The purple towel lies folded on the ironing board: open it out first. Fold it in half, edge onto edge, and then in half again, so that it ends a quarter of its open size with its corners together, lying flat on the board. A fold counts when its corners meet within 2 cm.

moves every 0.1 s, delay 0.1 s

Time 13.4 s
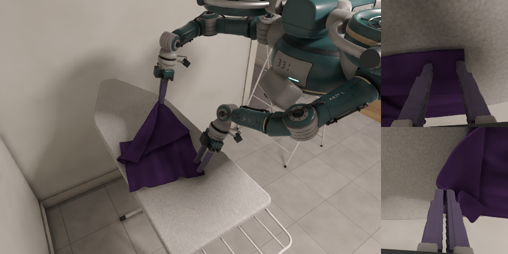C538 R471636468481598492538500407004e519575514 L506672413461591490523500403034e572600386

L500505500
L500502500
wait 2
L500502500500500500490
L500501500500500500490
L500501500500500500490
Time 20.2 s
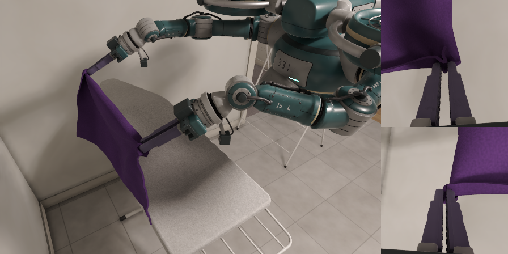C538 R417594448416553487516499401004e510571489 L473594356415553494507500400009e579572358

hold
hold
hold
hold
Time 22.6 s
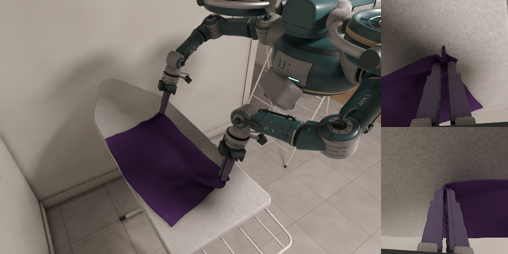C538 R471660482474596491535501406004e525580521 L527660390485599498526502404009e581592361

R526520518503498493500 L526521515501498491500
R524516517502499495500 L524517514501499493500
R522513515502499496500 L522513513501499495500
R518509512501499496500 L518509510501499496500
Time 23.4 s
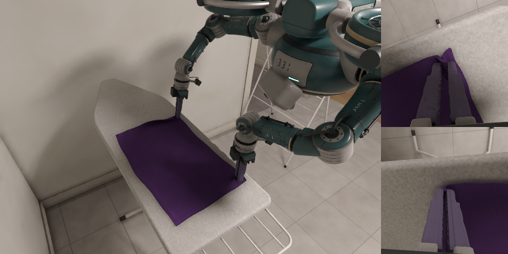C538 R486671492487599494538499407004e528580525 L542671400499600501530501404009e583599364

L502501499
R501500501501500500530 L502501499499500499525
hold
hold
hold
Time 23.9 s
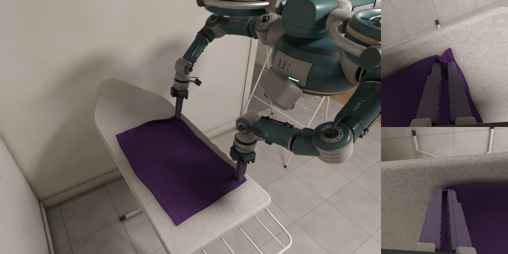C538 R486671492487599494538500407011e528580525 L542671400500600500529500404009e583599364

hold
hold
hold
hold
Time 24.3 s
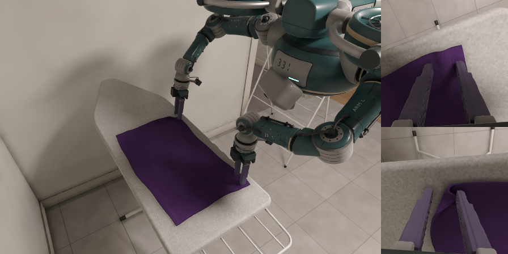C538 R486671492487599495538500407034e528580525 L542671399500600500530500404034e583599364

R501502500 L500501501
R501505500 L499505501
R500506501501500501500 L500507499
R496502507504500502500 L503504495
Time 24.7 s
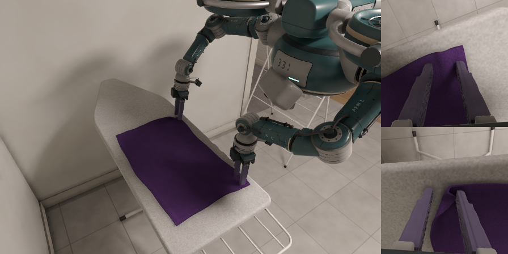C538 R486672492487599495538500407034e528580525 L542672400500600500530500404034e583599364

R491499513506500504500 L506501491
R488498517508500505500 L508500488
R488498519508500505500 L509500487
R486499520506500504500 L509500486
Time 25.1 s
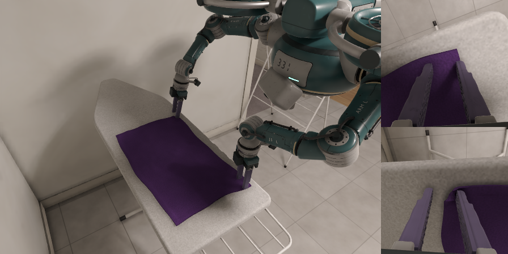C538 R482672498481598504538511408034e528580524 L545673396500600500529500404034e585599362

R485499522505500503500 L509500486
R486497521504500503500 L509499485e510494488
R485492515504500503500 L504494485
R482484502 L493484486
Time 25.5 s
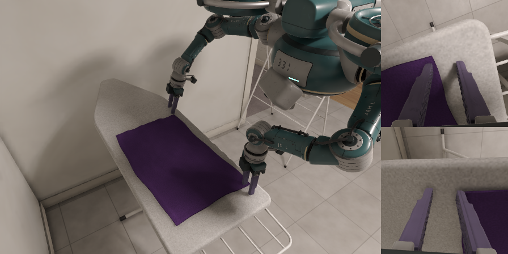C538 R477671507477597511537519409034e528580525 L548673389500600500530500404034e590598357

R480476490500500501500 L483475487500500501500
R478470484499500502500 L477470486499499502500
R477469481497500503500 L475468487498498504500
R477467477495499506500 L473465488496497507500
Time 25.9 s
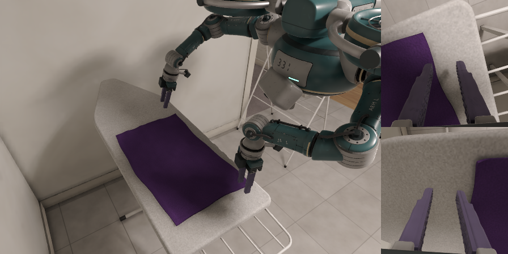C538 R468660503475596511536520409034e527579523 L541662384498600499530500405034e589593354

R478467475493498508500 L471464490495495511500
R478468472491498511500e499491501 L468466491493494514500
R476471468489498512500 L465468489492493515500
R473476465488498513500 L461474488492493516500
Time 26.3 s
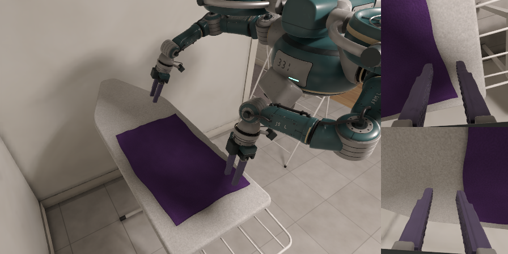C538 R458646492462592499536514408034e525577522 L528647379482598490537498407034e586586354

R470483463489498512500 L459481485492493516500
R467489462490498511500 L457489484493494515500e487494510
R466492461491498511500 L456493483494495513500
R468495465492499510500 L458495483494496512500
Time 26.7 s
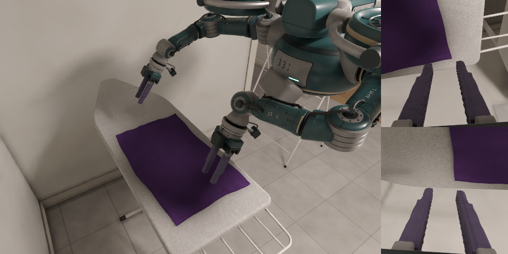C538 R445640476448584484537506407034e522578518 L510640373463590478547498412034e581583357

R470497468493499508500 L461497484495496511500
R472498471494499507500 L464499485496496509500
R473499472495499507500 L467500486496497508500
R476500475495499506500 L470500488496498508500
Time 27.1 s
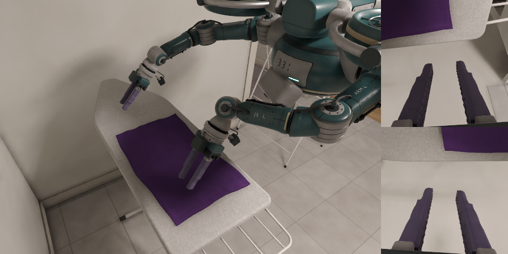C538 R432638463439575476538502408034e516581507 L494639367452583470552499415034e575583364

R481500480496500505500 L476500490497498506500
R490500490 L487500495498499503500
hold
R500501501500500500500 L500501500
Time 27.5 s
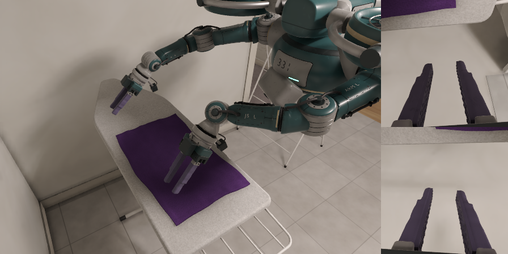C538 R426638456435571473539500408034e513584497 L486638364448578466554500416034e571584371

hold
hold
R500501500 L500502500
R500506500e499504500 L500506500e500505499
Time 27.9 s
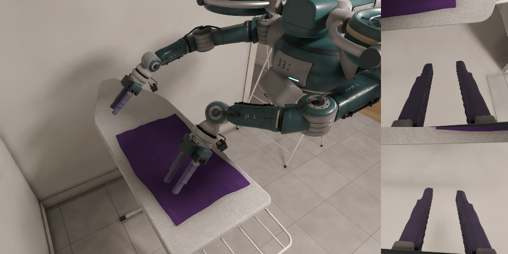C538 R426638456435571473539500408034e513584497 L486639364447578466554500416034e571584371

R500513500e499511500 L500513500e500512499
R500519501e500519500 L501520500e501519499
R500525501e500523499 L500525500e501523501
R500527500e500524498 L500527500e500524501
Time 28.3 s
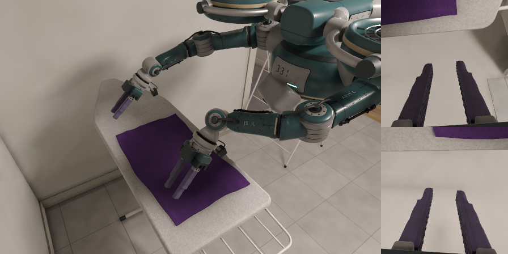C538 R426645457435571473539500408034e513589497 L486645364447578466554500416034e571589371

R500525499e500524499 L500525500e500524500
R500523500e500523500 L500523500e500523500
R500522500e500522500 L500522500e500523500
R500521500e500522500 L500522500e500522500
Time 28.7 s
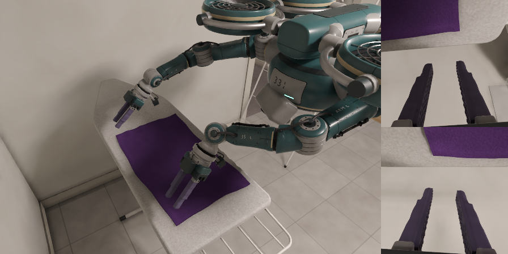C538 R426656457435571473539500408034e513599497 L486656364447578466554500416034e571599372

R500521500e500521500 L500521500e500521500
R500521500e500521500 L500520500e500520499
R500519500e500521501 L500519500e500520499
R500513500e500517502 L500513500e500517498
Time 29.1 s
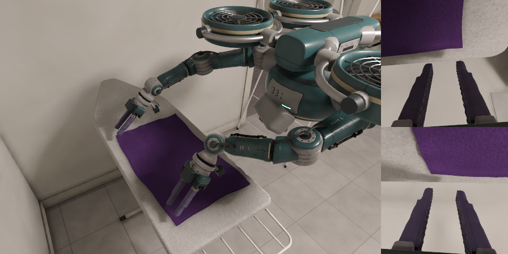C538 R426665457435571473539500408034e513608497 L486665364447578466554500416034e571608372

hold
hold
hold
hold
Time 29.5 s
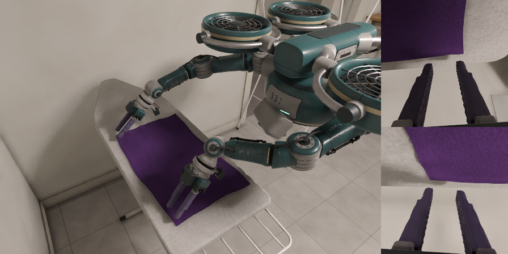C538 R426667457435571473539500408034e513612497 L486667364447578466554500416034e571612371

hold
R502508498 L500509500
R503515496 L500515501
R502515497 L501515501
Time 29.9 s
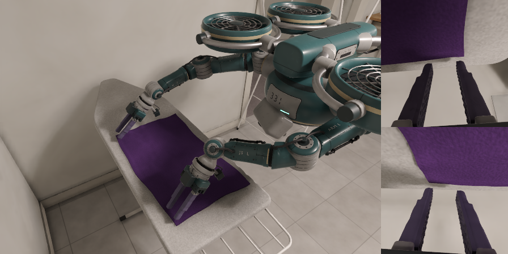C538 R426669456435571473539500408034e513613497 L486669364447578466554500416034e571613371

R501510498 L501510500
R500505500 L500505499
hold
hold
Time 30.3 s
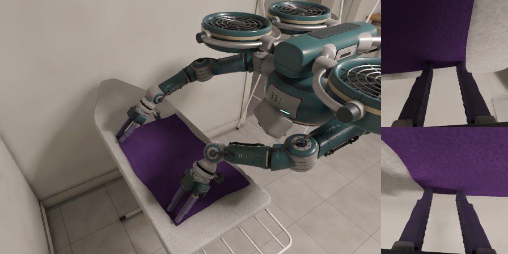C538 R426672455435570472539500408034e513615496 L486672364447578466554500416034e571615373

R500502500500500500490 L500502500500500500490
R500502500500500500490 L500502500500500500490
R500502500500500500490 L500502500500500500490
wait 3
R502503500501500499490 L501502500500500500490
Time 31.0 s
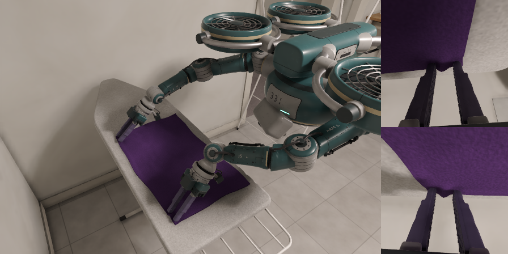C538 R426672455434570472539500408024e514615496 L486672364447577466554500416024e571615373

R502502499 L501502501
R503502498500500499492 L500503503501500499492
R504502496 L499503504
R505502496 L498502505
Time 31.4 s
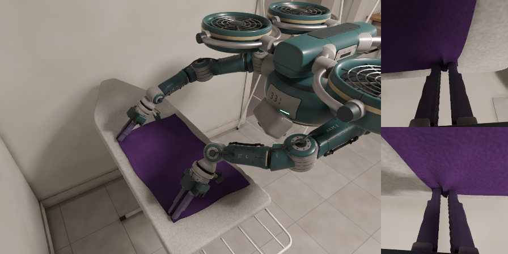C538 R426672455435570472539500408006e513615495 L486672365447578466554500416007e571615373

R505502496 L498502506500500500500
R505502496 L498502506
L499503504
L500502503
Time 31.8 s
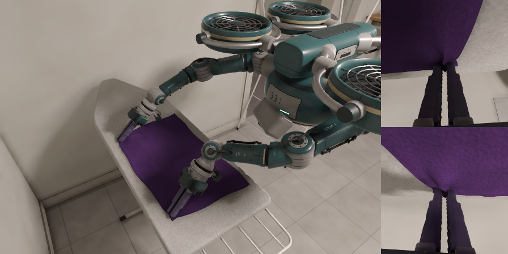C538 R428672453435570472539500408006e514615496 L485672366447577465554500416006e570615375

R502500500 L501499503
R503497501 L502497503
R504494501500500500495 L503494503501500500495
R503492502 L503493502
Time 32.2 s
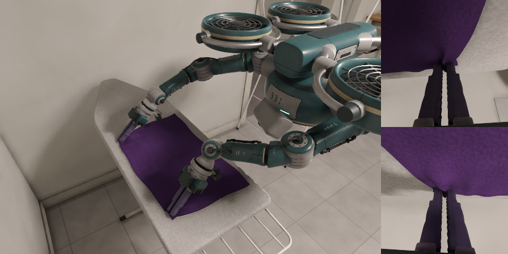C538 R428672453435571472539499408006e514614497 L485672367447578466554500416006e570615375

R502491502 L502492501
R502492502 L502492501
R502495501 L502494501
hold
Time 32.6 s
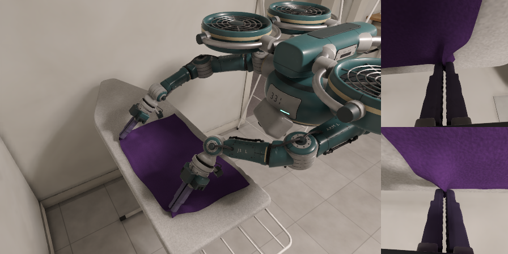C538 R429668454435570472539500408004e514613500 L486669368447578466554500416003e571614373

hold
hold
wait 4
R498500502 L501500498
R497500504 L502500496
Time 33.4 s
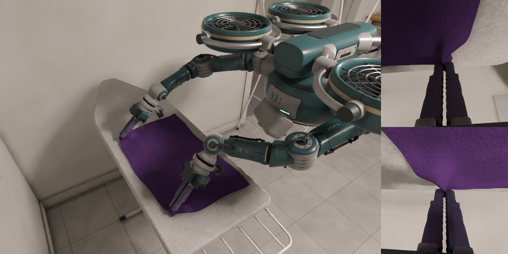C538 R430668454435570472539500408004e514612500 L486668368447578466554500416003e571613373

R496500504 L503500494
R496500505 L504501495
R497500505 L504501495
R497500506501500500500 L504500495
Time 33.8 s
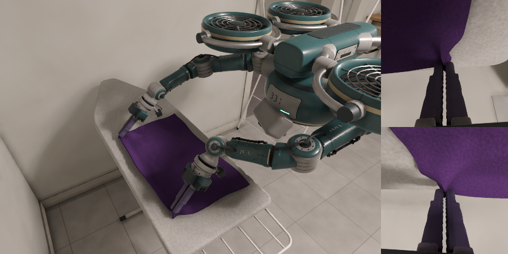C538 R428668456435570472539499408004e514612500 L487668366447578466554501416003e572614370

R496500506 L503500495
R500500499500500500500 L500500500500500500500
hold
hold
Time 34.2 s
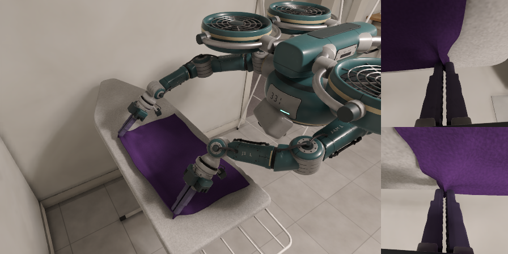C538 R428668456435571472539499408004e514612499 L488668365447578467554501416003e573614369

hold
hold
R500500501
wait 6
R507493506502500497500 L508493504501500497500
R516486512504499494500 L517485509502501494500
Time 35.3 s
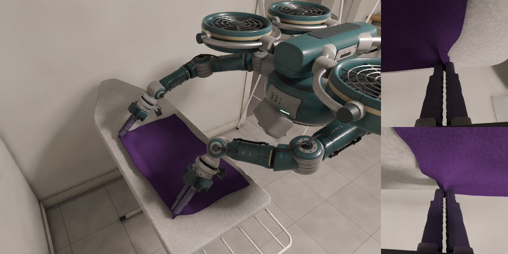C538 R428668456435571472539499408004e514612500 L488668365447578467554501416003e573614369

R526480518506498490500 L526480515504502492500
R533481523507498487500 L533481520506502489500
R539490526508498484500 L539490524507502487500
R543501529509497483500 L543501527507502486500
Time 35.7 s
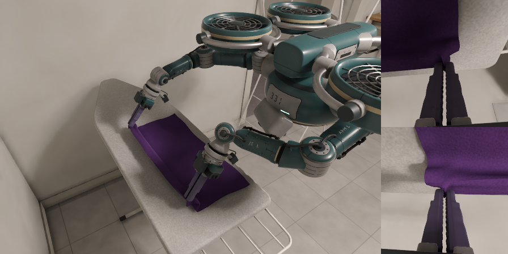C538 R440660464447582477541501409004e516606508 L500660372456586474552500414003e575610363

R544509529509497482500 L545510527507503485500e506501493
R543514529509497482500 L543514526508503485500e506503494
R540517526508497484500 L540517524507502487500e505506496
R537518525507498487500 L537517523506502489500
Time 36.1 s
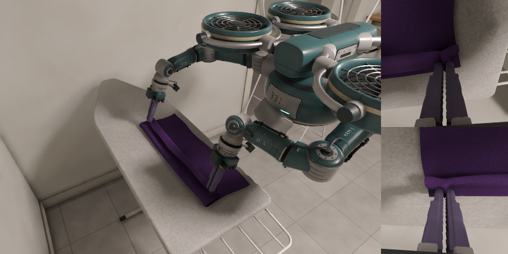C538 R458664475470594485545500411004e520603516 L517664383473595485548500412003e578610360

R532514522505499491500 L532514519504501492500
R525509517503499495500 L525509515502501495500
R515505510502499497500 L515505509
L506502503500500498500
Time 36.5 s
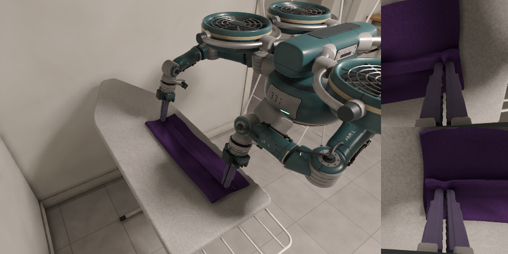C538 R470669483481598490547500412004e525603522 L529669391481598490546500411003e580614358

L502501499
hold
hold
hold
R502500503 L504501502
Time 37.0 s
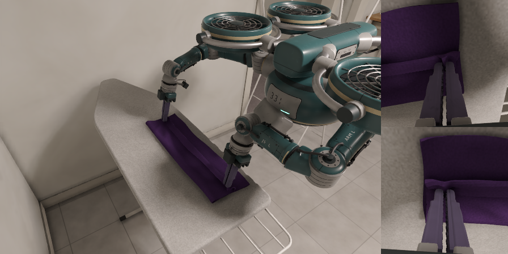C538 R471669483482598491547500412004e525603522 L530669391482598490547499412003e581614358

R505500505 L508501505
R507500506 L510501506
R507500506500500500511 L510501505500500500511
hold
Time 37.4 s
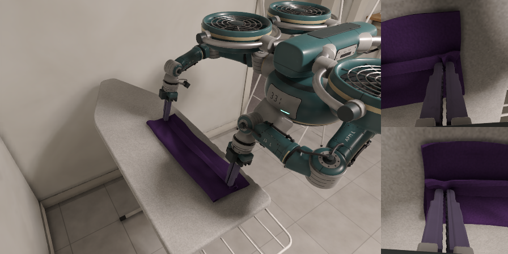C538 R473669484482598491547500412004e527602524 L532669393482598490547499412003e581614358

L503501500
R500500501 L501500500
R500500501500500500511 L501500501500500499512
hold
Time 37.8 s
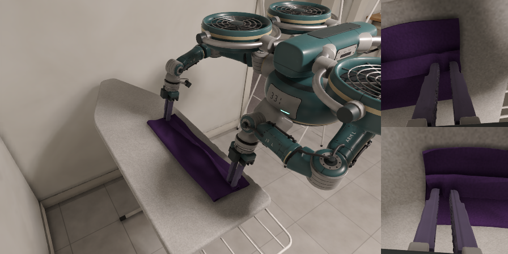C538 R474669486482598490547500412015e528602525 L534669393482598490547499412014e582615358

R499500501500500500511 L500500499500500500511
R499500501 L501500498
R499500502 L502500498
R498500502 L502500498
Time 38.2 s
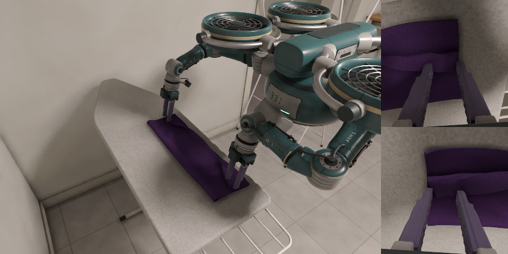C538 R474669486482598490547500412034e528602525 L534669393482598490547499412034e582615358

R498499502500500500504 L501499498
R498493500500499500500 L499493498
R497486499 L496485497
R495482497501498500500 L494479496
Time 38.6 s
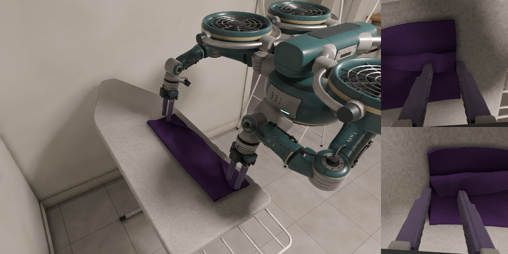C538 R473668487482598490547500412038e528602525 L535668392482598490547499412034e582614357

R496483497501498499500 L494476495
R498490498501498499500 L495475491500501500500
R499497499500498499500 L497474486
R500500500500498499500 L501474480500501499500
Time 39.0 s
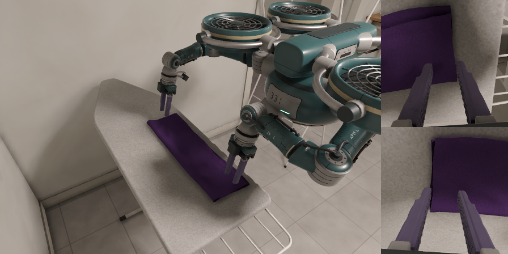C538 R471662486483598491550501413038e526601524 L532658390482598490546499411034e581609356

R500500500500498500500 L504476475500502499500
R500500500501498500500 L508479471500503499500
R500501501501498499500 L512482468500504499500e521483483
L514485466500504498500e525482482
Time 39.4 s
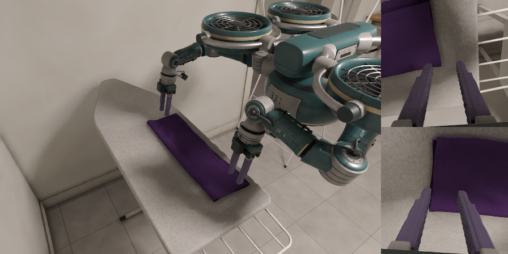C538 R471662486484598491552501415038e526601524 L534648379483598491544499410034e586604351

R500501501500499500500 L516487464501504498500e527488483
R500501501500499500500 L518490463501504498500e528495486
L520491461500504498500e528500487
R500500500 L500500500500500500500e500501500
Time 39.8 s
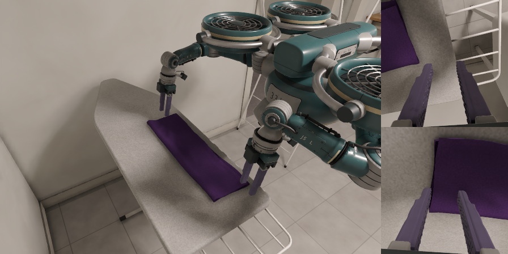C538 R471662486485598491554500416038e526601523 L540642364484599493538499407034e597599344

Le488500505
hold
hold
hold
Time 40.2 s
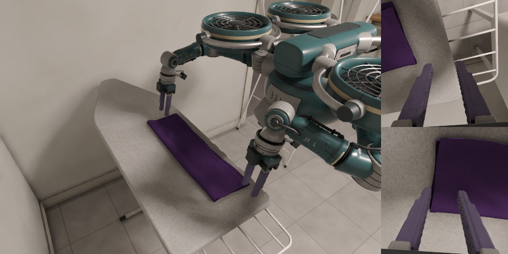C538 R471662486485598491554500416038e526601523 L540642364484599493538500407034e597599344

hold
hold
R500501500e500498500 L500501500e501498500
Re500494500 Le501496500
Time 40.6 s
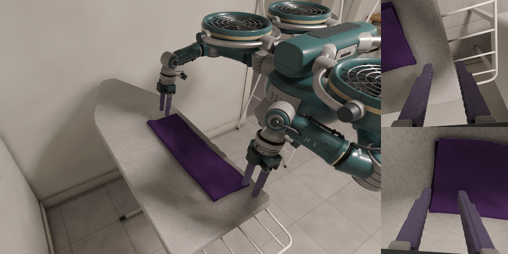C538 R471662486485598491554500416038e526601523 L540642364484599493538499407034e597599344

Re500491500 Le502494499
Re500489499 Le502493499
Re499487499 Le502492499
Re499486499 Le502492500
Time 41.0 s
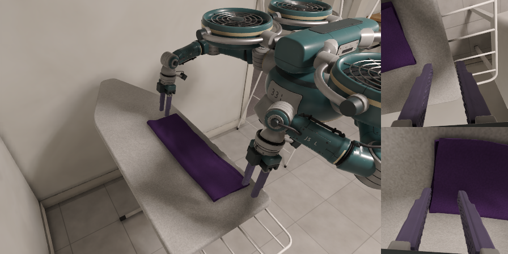C538 R471662486485598491554500416038e526598523 L540642364484599493538499407034e598596344

Re499487498 Le502492500
Re499486498 Le502490500
Re498485497 Le502489500
Re498485497 Le502489500
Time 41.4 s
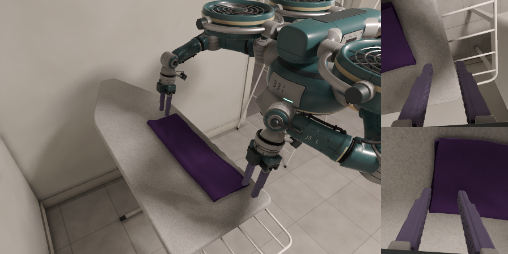C538 R471662486485598491554500416038e525592522 L540642364484599493538499407034e599592344

Re498486497 Le502490500
Re499488497 Le502491501
Re498487496 Le502489501
R501500500e498489497 L500499500e501491501
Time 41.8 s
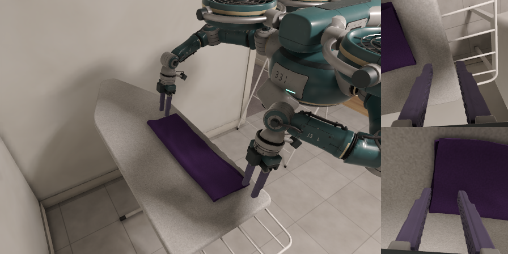C538 R471662486485598491554500416038e524586521 L540643364485599493538499408034e599588344

R500499500e499493498 L500499500e501494500
Re499495499
hold
hold
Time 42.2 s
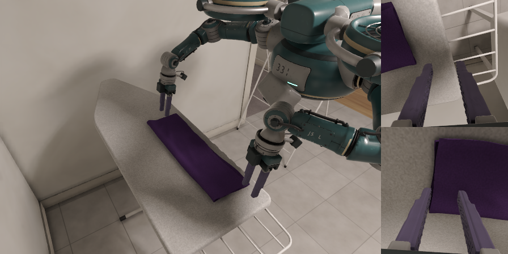C538 R471662486485598491554500416038e524582520 L540642364484599493538499407034e600585344

hold
R502510499 L504500492500501500500
R503519498 L507500485500502501500
R503522498 L510500480500502501500
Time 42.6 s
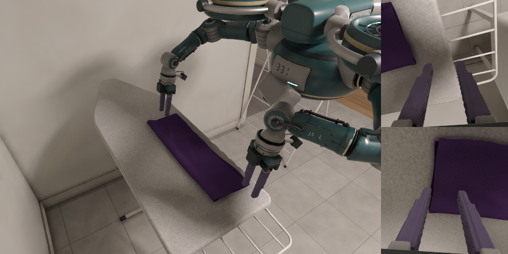C538 R471663486485598491554500416038e523583519 L541642363484599493537499407034e601585344

R501519500 L510500480500502501500
R501515500 L510501480500502501500
R500510500 L511501479499502501500
R500505500 L511501477499502501500
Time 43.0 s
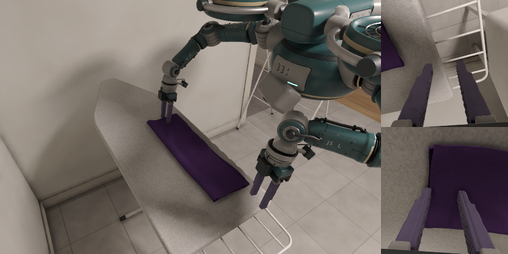C538 R472672486485598491554500416038e522586517 L545643355482598494535500406034e608585341

L511501477499503501500
L512501476500503501500
L512500476500502501500
L507500484
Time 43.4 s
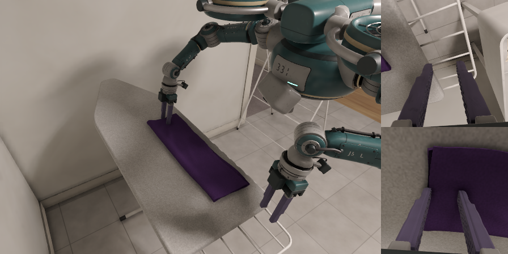C538 R472673486485598491554500416038e522586517 L549643345481598494531500405034e616584339

hold
hold
hold
R500501500500500500490
R500502500500500500490 L501500500
